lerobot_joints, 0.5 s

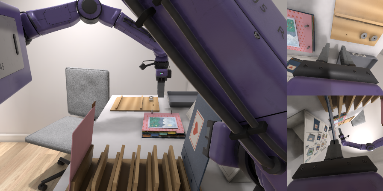R joints 125 29 -15 79 -152 103 19, 546 -321 179, 20 92 -34, -94 28 18, 2. L joints 113 4 10 56 5 -68 9, 644 235 86, 0 0 -100, 28 96 0, 36. Torso joints 745. Base. Camera 342 -581 348, 25 92 -30, 97 -26 0
{"right_j1.pos": 125.3, "right_j2.pos": 28.9, "right_j3.pos": -15.2, "right_j4.pos": 79.1, "right_j5.pos": -151.9, "right_j6.pos": 103.0, "right_j7.pos": 18.6, "right_grip.pos": 2, "left_j1.pos": 113.3, "left_j2.pos": 4.5, "left_j3.pos": 10.0, "left_j4.pos": 56.4, "left_j5.pos": 5.5, "left_j6.pos": -68.1, "left_j7.pos": 9.1, "left_grip.pos": 38, "t1.pos": 745.3, "forward.pos": 0.0, "left.pos": 0.0, "turn_left.pos": 0.0}

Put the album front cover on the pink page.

{"right_j1.pos": 133.0, "right_j2.pos": 26.4, "right_j3.pos": -18.1, "right_j4.pos": 79.3, "right_j5.pos": -153.6, "right_j6.pos": 106.9, "right_j7.pos": 22.9, "right_grip.pos": 0, "left_j1.pos": 113.3, "left_j2.pos": 4.5, "left_j3.pos": 10.0, "left_j4.pos": 56.5, "left_j5.pos": 5.4, "left_j6.pos": -68.0, "left_j7.pos": 9.1, "left_grip.pos": 38, "t1.pos": 745.3, "forward.pos": 0.0, "left.pos": 0.0, "turn_left.pos": 0.0}
